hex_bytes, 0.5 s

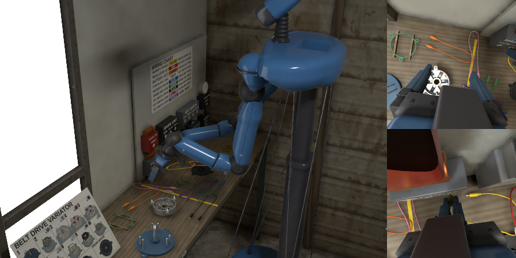R -166 1197 2159, -42 87 24, 44 -3 90, 11. L -171 1086 1880, -38 91 19, 44 0 90, 94. Base. Camera 1256, 0 41 91, 100 -1 0

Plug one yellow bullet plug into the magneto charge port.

7F281182680A7FD7FFFF5800800800800800800000800800800
